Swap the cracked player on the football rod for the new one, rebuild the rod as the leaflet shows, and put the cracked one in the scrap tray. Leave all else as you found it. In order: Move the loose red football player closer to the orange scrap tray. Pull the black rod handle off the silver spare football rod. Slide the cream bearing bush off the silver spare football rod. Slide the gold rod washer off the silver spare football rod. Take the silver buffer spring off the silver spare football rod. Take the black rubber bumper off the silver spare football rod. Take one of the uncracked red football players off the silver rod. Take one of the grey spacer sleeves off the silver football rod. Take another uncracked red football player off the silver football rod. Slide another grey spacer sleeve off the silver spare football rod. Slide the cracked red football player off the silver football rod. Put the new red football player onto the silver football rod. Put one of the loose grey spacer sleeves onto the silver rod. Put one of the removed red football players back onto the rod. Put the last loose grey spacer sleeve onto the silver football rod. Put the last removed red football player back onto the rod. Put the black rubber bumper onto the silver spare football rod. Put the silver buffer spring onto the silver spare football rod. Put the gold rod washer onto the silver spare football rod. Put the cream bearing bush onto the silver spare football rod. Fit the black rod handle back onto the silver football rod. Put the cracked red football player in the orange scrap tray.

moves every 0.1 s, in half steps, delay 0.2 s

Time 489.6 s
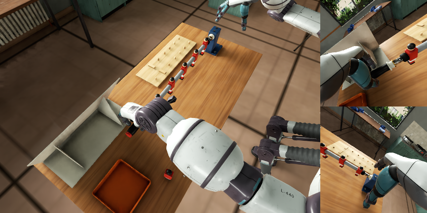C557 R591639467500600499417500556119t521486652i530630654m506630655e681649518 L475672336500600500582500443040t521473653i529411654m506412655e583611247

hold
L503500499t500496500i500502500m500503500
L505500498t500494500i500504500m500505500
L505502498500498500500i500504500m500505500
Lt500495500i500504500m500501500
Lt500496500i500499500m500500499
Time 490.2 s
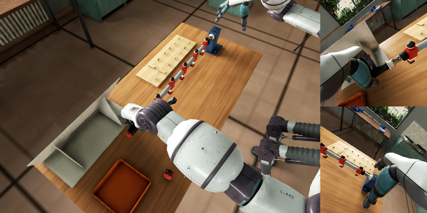C557 R591639467500600499417500556119t521486652i530630654m506630655e681649518 L476673336500600500582500443035t521469653i529413654m506414655e583612246

Lt500496500
L501500498t500495500
Lt500499500
Lt501492498i500507499m500504499
Lt501482494i500514497m500508498
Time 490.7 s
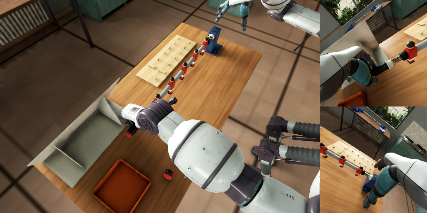C557 R591639467500600499417500556119t521486652i530630654m506630655e681649518 L476673336500600500583500444030t522463654i529412655m506413655e584612246

Lt502475491i500518495m501510497
hold
Lt502475491i500517495m500510497
L494498493m500510497
L488498482
L476498463
L466500446
L459500434
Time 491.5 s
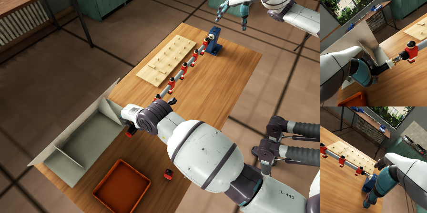C557 R591639467500600499417500556119t521486652i530630654m506630655e682649518 L475673335500600500583500444026t522461653i530415654m506415654e584612246

L460500433
L472502440
L492510454
L527522476
L561534494
